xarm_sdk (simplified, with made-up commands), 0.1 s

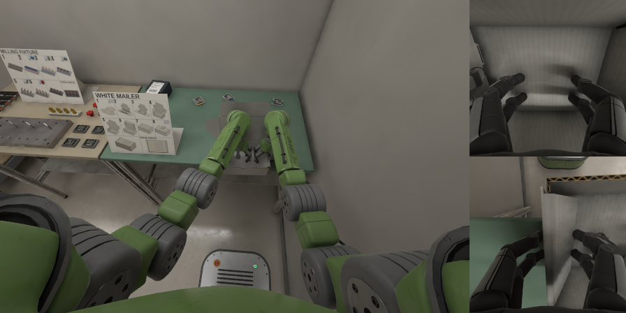R 577 -121 893, 0 0 -100, -4 100 0, 40, tips 19 -9 147, 18 47 146, -18 48 146, -18 -11 147. L 585 22 877, 1 -1 -100, -3 100 -1, 73, tips 18 44 146, 18 -45 146, -18 -44 147, -18 45 146. Base. Head 4 56. Camera 101 4 1604, 56 4 -83, 7 -100 0
right.set_servo_cartesian([577.0, -121.0, 893.2, -180.0, 0.1, -177.7])
right.set_gripper_position(272)
right.move_thumb(18.7, -8.8, 147.2)
right.move_index(18.4, 47.5, 146.5)
right.move_middle(-18.4, 47.8, 146.4)
right.move_ring(-18.4, -10.6, 146.7)
left.set_servo_cartesian([585.4, 21.7, 877.3, -179.6, 0.6, -178.5])
left.set_gripper_position(493)
left.move_thumb(17.9, 44.5, 146.3)
left.move_index(18.4, -44.6, 146.4)
left.move_middle(-18.4, -43.9, 146.7)
left.move_ring(-18.4, 44.7, 146.1)
base.move(0.0, 0.0, 0.0)
head.move(4.0, 56.1)

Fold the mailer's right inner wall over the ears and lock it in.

right.set_servo_cartesian([578.3, -120.8, 891.9, -179.9, 0.0, -177.7])
right.set_gripper_position(274)
right.move_thumb(18.7, -10.7, 146.7)
right.move_index(18.4, 46.1, 146.7)
right.move_middle(-18.4, 47.0, 146.7)
right.move_ring(-18.4, -5.6, 146.7)
left.set_servo_cartesian([582.0, 23.3, 864.7, -180.1, 0.0, -178.8])
left.set_gripper_position(469)
left.move_index(18.4, -40.8, 147.5)
left.move_middle(-18.4, -44.7, 145.9)
left.move_ring(-18.4, 41.6, 148.1)
base.move(-0.1, -0.1, 0.0)
head.move(3.9, 56.1)
